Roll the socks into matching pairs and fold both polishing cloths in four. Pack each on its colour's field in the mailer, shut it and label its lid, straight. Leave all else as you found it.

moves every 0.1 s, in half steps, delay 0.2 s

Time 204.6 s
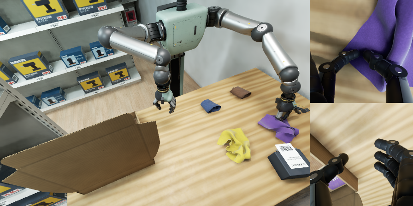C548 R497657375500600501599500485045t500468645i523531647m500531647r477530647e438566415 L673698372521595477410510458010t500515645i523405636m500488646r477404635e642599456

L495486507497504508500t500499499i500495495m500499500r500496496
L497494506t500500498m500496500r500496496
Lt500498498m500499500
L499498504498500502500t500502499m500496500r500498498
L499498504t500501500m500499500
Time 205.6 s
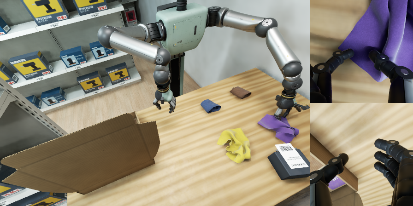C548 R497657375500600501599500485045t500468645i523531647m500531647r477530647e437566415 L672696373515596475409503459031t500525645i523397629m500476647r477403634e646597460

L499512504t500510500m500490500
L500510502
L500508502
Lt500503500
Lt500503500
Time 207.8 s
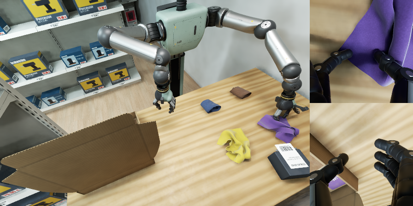C548 R497657375500600501599500485045t500468645i523531647m500531647r477530647e437566415 L673699373514596474409502460032t500530644i523403634m500479645r477402633e646599460

Lt500490498i500504503m500508498r500507505
Lt500503502i500490492m500489504r500491493
Lt500506503
Lt500508504i500494495
L499504504500500498500i500496497m500496501
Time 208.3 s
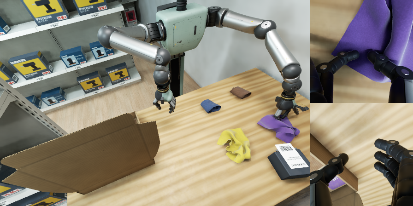C548 R497657375500600501599500485045t500468645i523531647m500531647r477530647e438566415 L674699374515596474409503459021t500521643i523403634m500482645r477401633e646599460

L498498502t500509503i500494494m500498500
L498484502t500508503m500499500
L496472501t500509502i500496496m500498500
L496460501t500501500i500496496m500499500
L494462503t500499499m500498500
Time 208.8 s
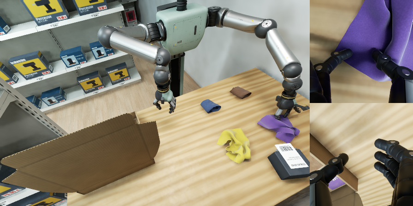C548 R497658375500600501599500485045t500468645i523531647m500531647r477530647e438566415 L674697373515595474409504459034t500528646i523401632m500476646r477398629e647598460

L494470501t500496498i500496496m500499500
L486482496t500501499m500496500
L477488489502502498500t500499499m500499500
L466492483t500503500m500497500
L456494478500502498500i500496496m500499500
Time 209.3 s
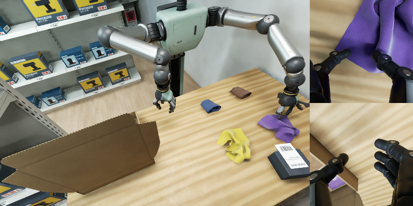C548 R497657375500600501599500485045t500468645i523531647m500531647r477530647e437566415 L670690372516595475409504460037t500528645i523402633m500473647r477397629e646593460

L458496478500502498500t500504500m500496500
L468498484500502498500t500503500m500498500
L479504491500502498500t500503500m500497500
L490510499t500506500i500496496m500495500
L496518501t500506500m500494500
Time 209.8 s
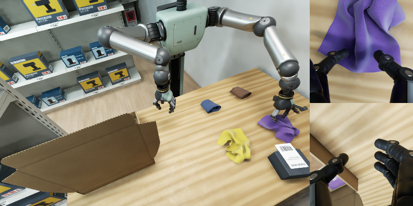C548 R497657375500600501599500485045t500468645i523531647m500531647r477530647e437566415 L661689366517595475408506461043t500531645i523402633m500470647r477397629e640593455

L501528504
L501534504
L499534504t500499500i500495495m500501500
L499522504t500499500m500501500
L499510504t500495499i500496496m500506499r500501501
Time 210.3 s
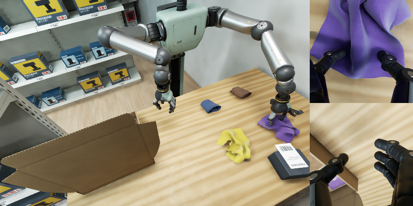C548 R497657375500600501599500485045t500468645i523531647m500531647r477530647e437566415 L661696366517595475408506462054t500537645i523402634m500465647r477397629e638597454

L499500504500500498500t500498500i500495496m500502500r500500499
L499500504t500495500m500504500
L499500504500498498500t500495500m500504500
L501500504500498498500t500495500m500505500r500498498
L501500504503500496500t500493500m500507500
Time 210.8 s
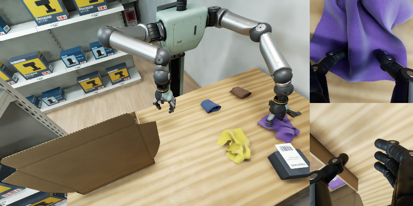C548 R497657375500600501599500485045t500468645i523531647m500531647r477530647e437566415 L660698366518595475408507462047t500533645i523400631m500469646r477400632e637599453

L501500504t500490500m500505500
Lt500488500m500506500
L499500504500498498500t500489500m500508500
L499500504501498496500t500489500m500510500
Lt500495500m500507500
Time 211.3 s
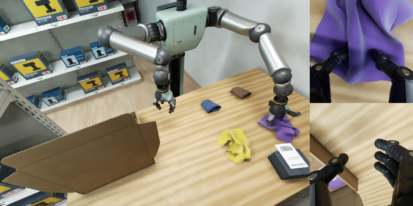C548 R497657375500600501599500485045t500468645i523531647m500531647r477530647e437566415 L661698366520595477408509461026t500521645i523398630m500478646r477401632e636600452

L499498504500500498500t500495500
L500498502500500498500t500495500m500505500
hold
L499498504t500495500m500505500
Lt500495500m500505500
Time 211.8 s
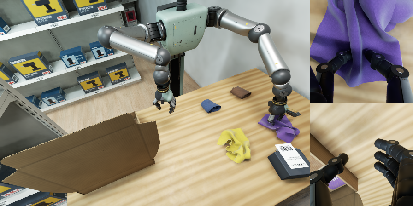C548 R497657375500600501599500485045t500468645i523531647m500531647r477530647e437566415 L660699366522595477409511461009t500513645i523398630m500487647r477401632e635600452

Lt500495500m500505500
Lt500495500m500505500
Lt500495500m500505500
Lt500494500m500506500
Lt500494499m500507499
Lt500495498m500507497
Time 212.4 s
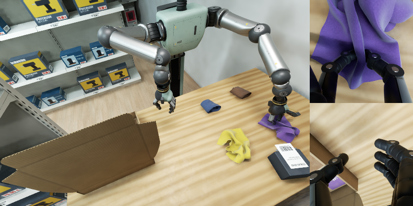C548 R497657375500600501599500485045t500468645i523531647m500531647r477530647e437566415 L660698366522595477409511461000t500508647i523398630m500491649r477401632e635600452

Lt500491496i500501501m500514494r500499499
Li500505504m500513494r500502502
L501500506i500506505r500504503
Li500506505r500504503
Li500506505
Lt500490496m500515494r500505504
Lt500491497i500503502m500513495
L501498504t500490495i500502501m500515493r500505503
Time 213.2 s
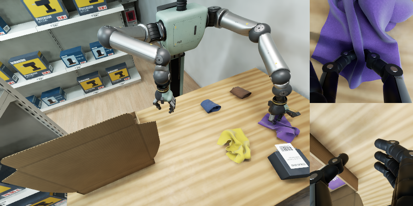C548 R497657375500600501599500485045t500468645i523531647m500531647r477530647e437566415 L661698366522595477409511461000t500508646i523405636m500491648r477406636e635599452

L499486508t500489495i500502501m500517492r500502501
L499470510502500502500t500488495i500505503m500518492
L499454508t500491497i500506504m500513495r500504502
L499450510501500504500i500505503r500504502
L499450510501500504500i500502501
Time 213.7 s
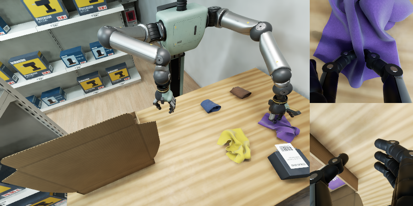C548 R497657375500600501599500485045t500468645i523531647m500531647r477530647e437566415 L660694367521595478409511461000t500508646i523411640m500491648r477410639e637595453

L499452510t500492496i500500499r500503501
L497456508502502502500i500500499r500502501
L499464508501502504500i500501500
L497480506
hold
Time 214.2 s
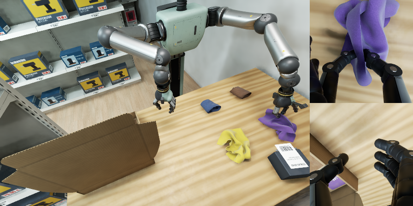C548 R497657375500600501599500485045t500468645i523531647m500531647r477530647e437566415 L660682369518596479408509462000t500508646i523415641m500491649r477416642e640587456

hold
hold
hold
hold
L497476508
L494454511
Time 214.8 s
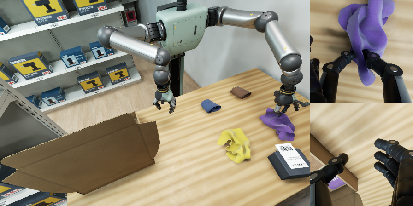C548 R497657375500600501599500485045t500468645i523531647m500531647r477530647e437566415 L660681369517596479408508462000t500508646i523416642m500491648r477416642e640587456

L492442513500500502500
L492442517
L488438515498500502500
L484436516
L482434518500500502500
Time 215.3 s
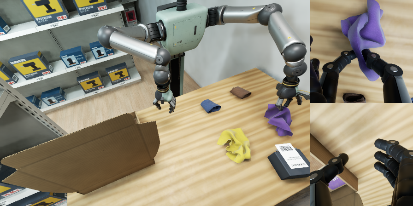C548 R497657375500600501599500485045t500468645i523531647m500531647r477530647e437566415 L658668371516596478408507462000t500508646i523416642m500491648r477416642e643579459

L478436517501500504500
L473434519501500504500
L471432520501498504500
L465430522503496504500
L459430523503496504500
